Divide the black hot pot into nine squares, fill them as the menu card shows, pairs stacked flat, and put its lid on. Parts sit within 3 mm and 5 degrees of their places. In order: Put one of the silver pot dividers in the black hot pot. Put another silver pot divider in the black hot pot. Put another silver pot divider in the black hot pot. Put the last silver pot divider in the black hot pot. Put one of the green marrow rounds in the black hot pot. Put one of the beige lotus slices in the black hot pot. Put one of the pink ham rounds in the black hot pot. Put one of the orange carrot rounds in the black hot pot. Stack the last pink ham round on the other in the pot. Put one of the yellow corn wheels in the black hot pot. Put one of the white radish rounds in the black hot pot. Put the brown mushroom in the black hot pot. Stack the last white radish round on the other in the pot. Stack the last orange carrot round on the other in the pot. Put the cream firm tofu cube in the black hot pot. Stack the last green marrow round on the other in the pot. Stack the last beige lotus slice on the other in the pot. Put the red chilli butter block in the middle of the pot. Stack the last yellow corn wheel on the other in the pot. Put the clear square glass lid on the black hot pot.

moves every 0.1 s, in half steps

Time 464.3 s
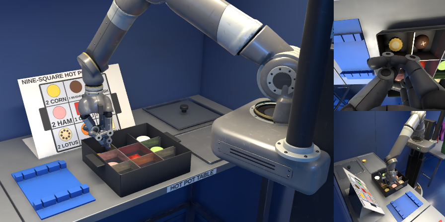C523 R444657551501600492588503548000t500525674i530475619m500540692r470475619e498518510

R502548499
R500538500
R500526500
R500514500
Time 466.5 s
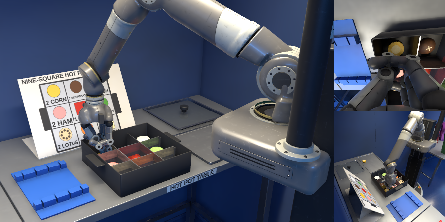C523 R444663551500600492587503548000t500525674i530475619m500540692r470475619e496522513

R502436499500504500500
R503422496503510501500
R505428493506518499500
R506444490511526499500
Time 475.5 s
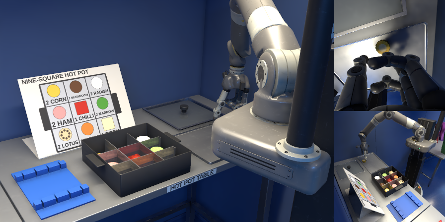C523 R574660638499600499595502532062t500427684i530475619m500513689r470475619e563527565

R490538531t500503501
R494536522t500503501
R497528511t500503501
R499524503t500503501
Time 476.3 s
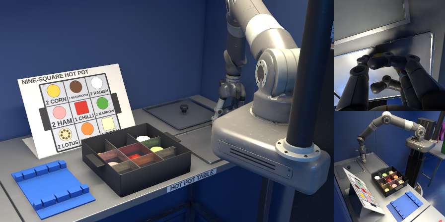C523 R572671644499600499595502532056t500433686i530475619m500513689r470475619e562538569

Rt500503501
Rt500505501
Rt500505501
Rt500505501
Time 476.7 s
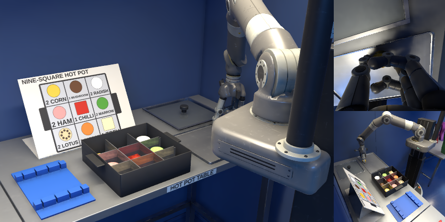C523 R572671644499600499595502532052t500437687i530475619m500513689r470475619e562538569

Rt500506501
Rt500506501
Rt500506501
Rt500506501
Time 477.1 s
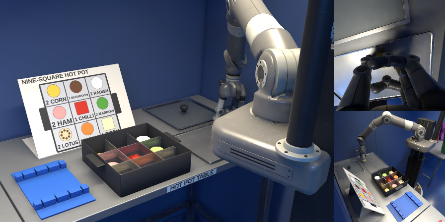C523 R572671644499600499595502532048t500442688i530475619m500514689r470475619e562538569

hold
Rm500498500
Rm500496499
hold
hold
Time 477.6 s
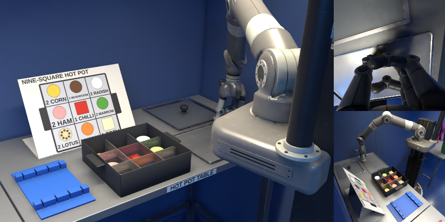C523 R572671644499600499595502532047t500445688i530475619m500515689r470475619e562538569

R500490500
R499478498
R499464498
R501456497
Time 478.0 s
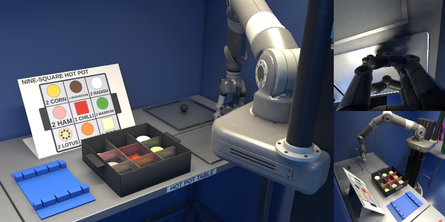C523 R572665643499600499595501532047t500445688i530475619m500515689r470475619e562534568

R500458500
R500470500
R500484500
hold
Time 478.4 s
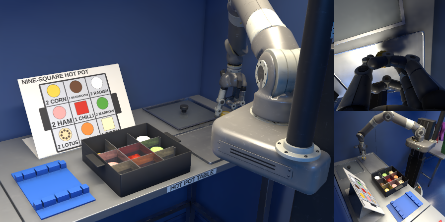C523 R572659643499600499595501532047t500445688i530475619m500515689r470475619e562530566

hold
R498480501
R495460498500502500500
R478438485500508500500
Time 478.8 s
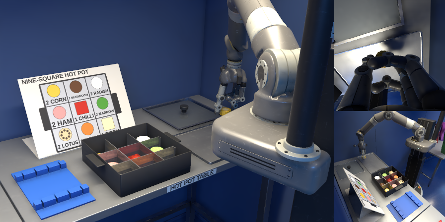C523 R571654643499600499595502531047t500445688i530475619m500515689r470475619e561527565

R459432468500510500500
R438450455500510500500
R421478446498510501500
R415496442497510499500
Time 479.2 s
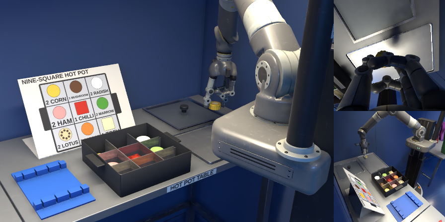C523 R557645633498600500597502523047t500445688i530475619m500515689r470475619e553515557

R416498440499508498500
R414500436498508501500
R414498436498508501500e461474463
R413498439500510500500
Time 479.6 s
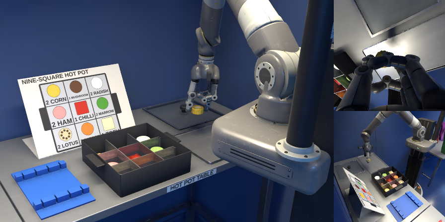C523 R537645619498600500599502517047t500445688i530475619m500515689r470475619e543509548

R412498442500510500500
R412498442498508501500
R415498438498508501500
R416498440498508501500
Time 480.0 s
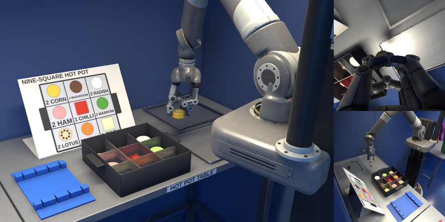C523 R518644606498600500600502510047t500445688i530475619m500515689r470475619e533505539

R416500440498508501500
R415502438498508501500
R413500439500508500500
R414498441500508500500
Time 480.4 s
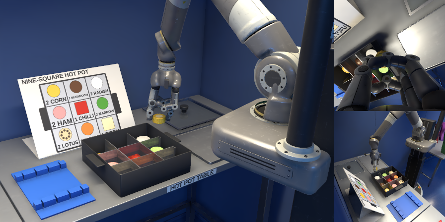C523 R499645593498600500600502503047t500445688i530475619m500515689r470475619e523504529

R414498441500508500500
R415500442500508500500
R414500441500510500500e466504460
R413500439498510501500e468506459
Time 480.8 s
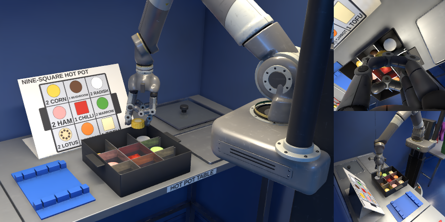C523 R480645579498600500600502496047t500445688i530475619m500515689r470475619e514504519

R413500439499508503500e464510456
R414500441501508502500e464512456
R416500440500508500500e464514456
R414500441500508500500e464518456
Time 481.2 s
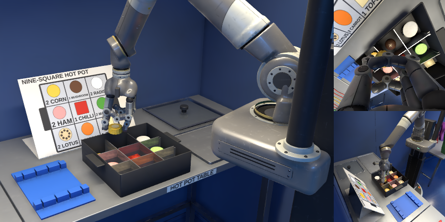C523 R461645566497600500599503490047t500445688i530475619m500515689r470475619e506507509

R419504445501508502500
R442514459501506502500
R468522476498506501500
R488516491
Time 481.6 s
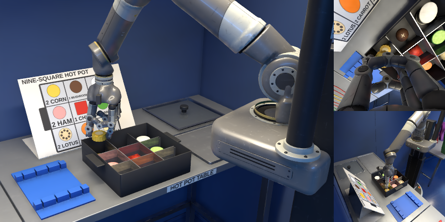C523 R449648559497600500599503485047t500445688i530475619m500515689r470475619e499512503

hold
hold
hold
R501500502
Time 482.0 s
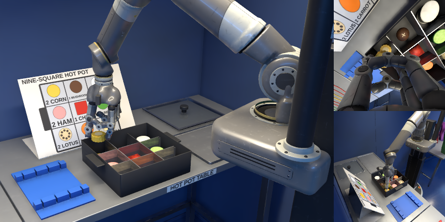C523 R449648558497600500599503485047t500445688i530475619m500515689r470475619e499512503

hold
hold
hold
R503516501
R506534503
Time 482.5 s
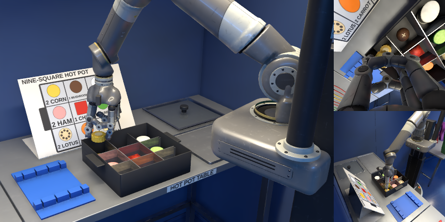C523 R450649559497600500599503485047t500445688i530475619m500515689r470475619e499513504

R506550503
R501556502
R500550500
R500536500
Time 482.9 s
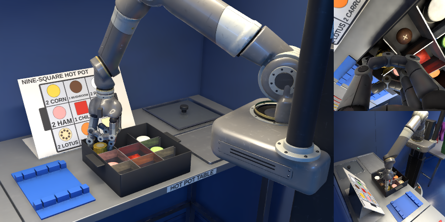C523 R450661559497600499599503485047t500445688i530475619m500515689r470475619e495519507

R500524500503500501500
R502518499
hold
hold
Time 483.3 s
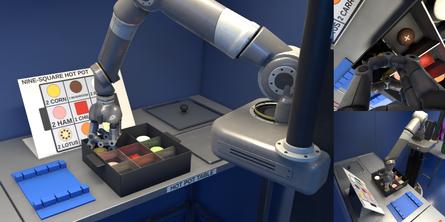C523 R450665559497600501599503485047t500445688i530475619m500515689r470475619e494522507

R501500502
hold
hold
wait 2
Rt500497500m500501500
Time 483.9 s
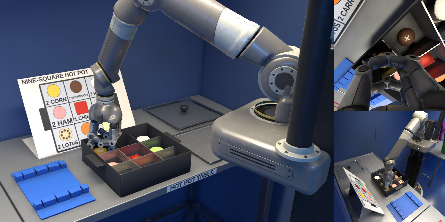C523 R450665559497600501599503485047t500445688i530475619m500515689r470475619e494522507

Rm500501500
Rm500501500
R502500499t500497499m500501500
hold
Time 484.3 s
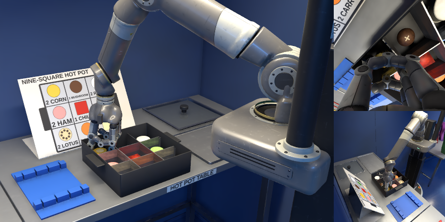C523 R450665559497600501599503485050t500442688i530475619m500515689r470475619e494522507

hold
Rt500496499m500501500
Rt500496499
Rt500496499
Rt500496499
Rt500496499
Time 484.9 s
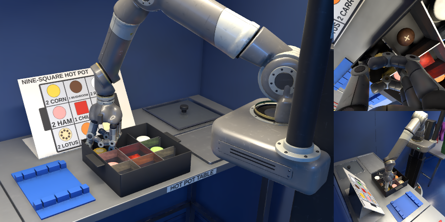C523 R450665559497600501599503485054t500436686i530475619m500514689r470475619e494522507

Rt500496499
Rt500498499
R501488502t500498499
R503474501t500498499
R503450501t500497499m500501500
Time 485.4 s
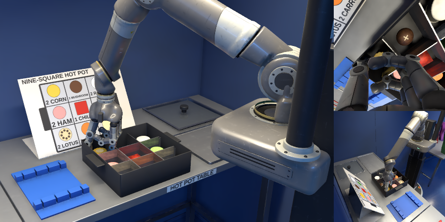C523 R451662559497600501599503485056t500435685i530475619m500515689r470475619e495520507

R503428498500498500500
R513420495499484498500t500497499
R525420488499470498500t500497499
R542424481499464498500t500497499
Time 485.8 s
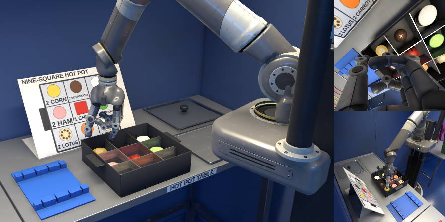C523 R454646558497600500600503496059t500432684i530475619m500515689r470475619e502508503

R554426474499464498500t500497499
R561428470500464496500t500497499e568430487
R562428472500462496500t500497499e572434485
R562428472498460497500t500497499
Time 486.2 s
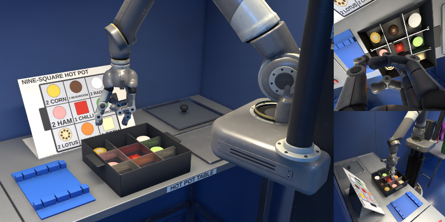C523 R466630552498600500597502525063t500429683i530475619m500515689r470475619e517492499

R563428469498462497500t500497499
R563428469501462497500t500497499
R560432473501464497500t500497499
R551446481500472496500t500497499
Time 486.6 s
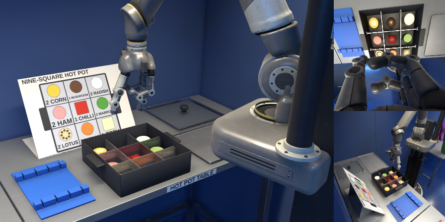C523 R480614545498600500586501551066t500426682i530475619m500515689r470475619e536480493

R534464488500480496500t500497499
R517484493498488497500t500497499
Rt500497499
R500500500t500497499
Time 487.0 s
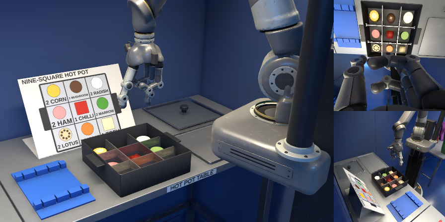C523 R485609543500600500580500560069t500423681i530475619m500515689r470475619e542477492

Rt500497499
Rt500497499
Rt500497499
Rt500497499
Rt500497499
Rt500482492
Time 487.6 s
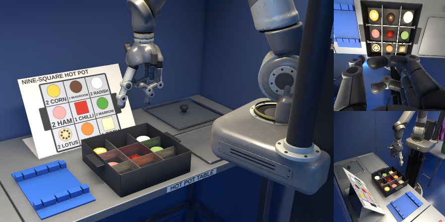C523 R485609543500600500580500559073t500418680i530475619m500515689r470475619e541477492

Rt500482492
Rt500483492
Rt500484491
Rt500485490
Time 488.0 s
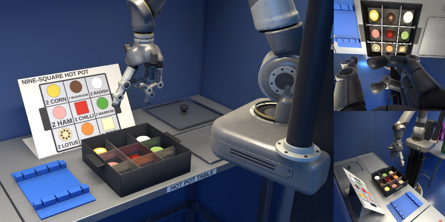C523 R485609543500600500580500559092t500399671i530475619m500515689r470475619e541477492

Rt500488492
hold
Rr500500501
Rt500501501i500505518m500512502r500505518
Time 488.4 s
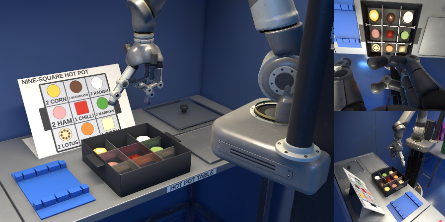C523 R485609543500600500580500559103t500388664i530475619m500515689r470475619e541477492

Rt500508506i500535551m500534502r500535551
Rt500515510i500574562m500560495r500574562
Rt500518511i500605540m500560490r500605540
Ri500576514m500540490r500576515
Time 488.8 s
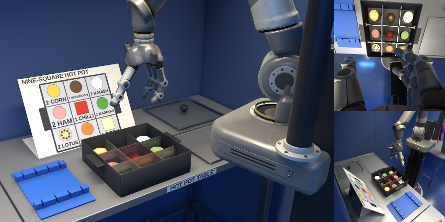C523 R485609543500600500580500559144t500398671i530539684m500566687r470539684e541477492

Rt500508504i500541497m500519493r500542496
Ri500522495m500512495r500522494
Ri500514496
Ri500510497 B501500500
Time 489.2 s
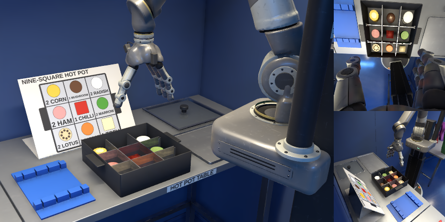C523 R485609543500600500580500559152t500407676i530587680m500589679r470587679e541477492

Rt500500501 B509500500
R501500502 B525500500
Rt500501500 B539500500
B546500500
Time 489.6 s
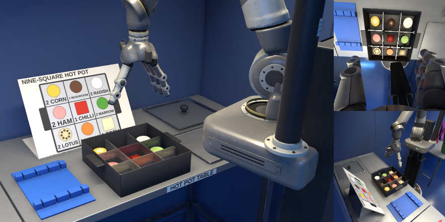C523 R480609548500600500580500559152t500406676i530590678m500590679r470590678e534477498

R498502501 B545500500
B537500501
B522500501
hold
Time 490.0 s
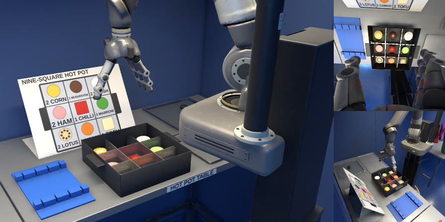C523 R465609561500600499580500559152t500408676i530590678m500590679r470590678e522477509

hold
hold
hold
hold
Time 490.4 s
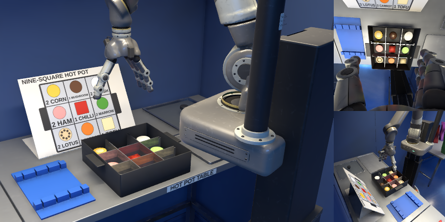C523 R466609560500600500580500559152t500407676i530590678m500590679r470590678e523477508

hold
hold
R510506517t500509500i500492500m500492500r500492500
R520512539t500512500i500488500m500488500r500488500
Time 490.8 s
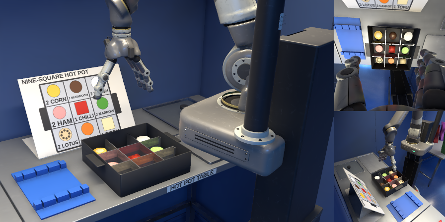C523 R467610561500600500580500560152t500409676i530589678m500589679r470589679e522478509

R534518564t500512500i500489500m500490499
R546524582t500509499i500490499m500491499r500490499
R550528589t500507499i500489499m500490499r500490499
R550530589t500507500i500489500m500489500r500489500
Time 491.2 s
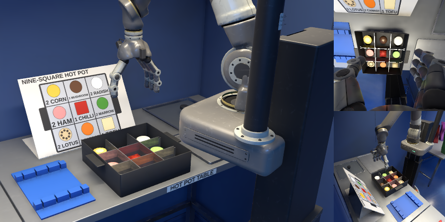C523 R476615578500600499580500560128t500423676i530573678m500574678r470573678e519481517

R549528587t500506500i500488500m500489500r500489500
R550526589t500507500i500487500m500488500r500488500
R548526590t500508500i500488500m500488500r500489500
R547528591t500508500i500488500m500488500r500488500
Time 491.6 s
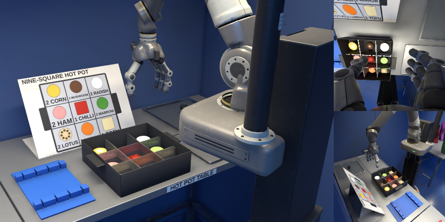C523 R485620595500600499580500560109t500429676i530560678m500562678r470561678e516486530

R548528590t500509500i500488500m500488500r500488500
R551526591t500510500i500488500m500488500r500488500
R549526592t500510500i500488500m500488500r500488500
R547528591t500511500i500495500m500495500r500495500
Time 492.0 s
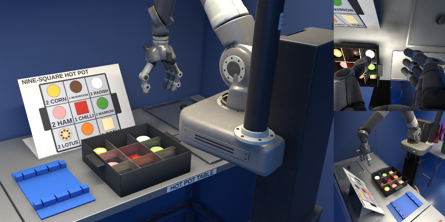C523 R497627617500600499580500560082t500440676i530544678m500546678r470546678e516494544

R545528592t500511500i500495500m500495500r500495500
R545528592t500510500m500496500r500496500
R547528591503498501500t500512500
R548528590t500502500i500498500m500498500
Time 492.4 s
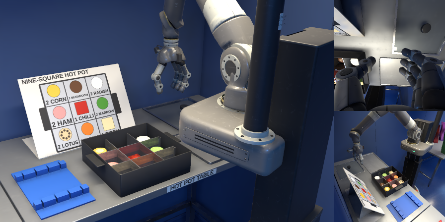C523 R506632635500600499580500560068t500450676i530540678m500541678r470541678e518506559

R547528591t500508499i500495499m500494499r500494499
R547526593t500501500i500499500m500499500r500499500
R547528591t500508499i500497500m500496500r500497500
R547532588t500503500i500502500m500502500r500502500
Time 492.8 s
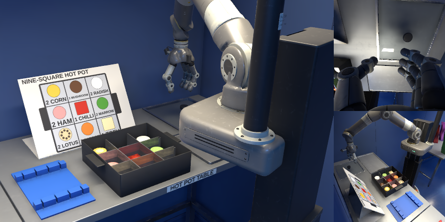C523 R517638655500600499580500560058t500456676i530537678m500538678r470537678e523520573

R546542582t500502500i500502500
R541552573
R528552546
R514544520
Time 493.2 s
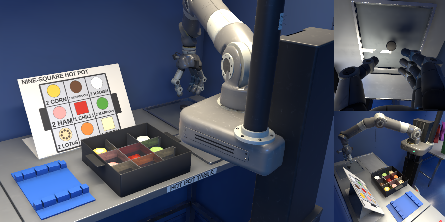C523 R527650673500600499580501560057t500459676i530539678m500539678r470539678e530539584

R503524505
hold
R498500501
hold
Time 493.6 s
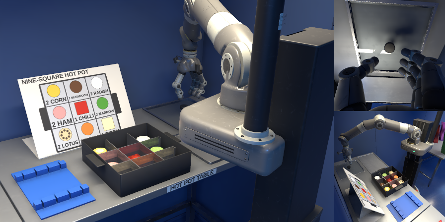C523 R528653674500600500580500560057t500459676i530539678m500539678r470539678e530541585

hold
hold
hold
R495514503
R489530509
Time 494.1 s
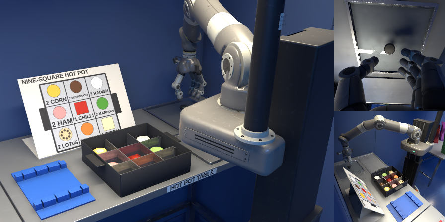C523 R527655674500600500580500560057t500459676i530539678m500539678r470539678e530542585

R485548513
R484556516
R488552511
R494540506
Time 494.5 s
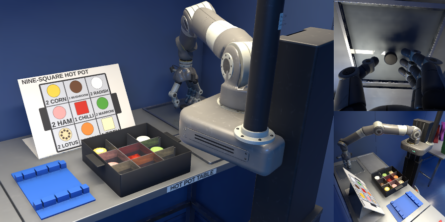C523 R524666677500600499580500560057t500459676i530539678m500539678r470539678e530555587

R497532504
R501526502
R501516502
hold
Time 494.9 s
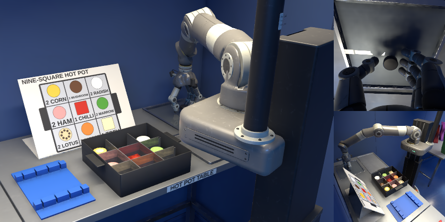C523 R524671677500600500580500560057t500459676i530539678m500539678r470539678e531560588

hold
hold
Rt500504500i500496500m500496500r500496500
Rt500505500i500495500m500495500r500495500
hold
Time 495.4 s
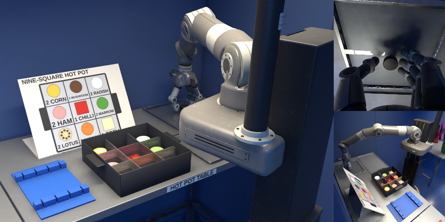C523 R524671677500600500580500560055t500460676i530538678m500538678r470538678e531560588

Rt500505500i500495500m500495500r500495500
Rt500505500i500495500m500495500r500495500
Rt500505500m500495500r500495500
Rt500505500i500496500m500501500r500495500
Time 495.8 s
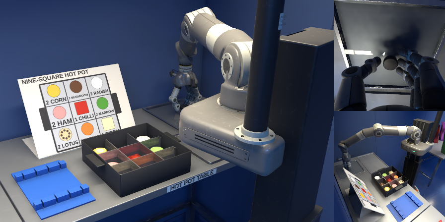C523 R524671677500600500580500560043t500466676i530531678m500532678r470531678e531560588

Rt500505500i500496500m500501500r500495500
Rt500505500i500496500r500496500
Rt500505500i500496500r500495500
Rt500505500i500496500r500496500
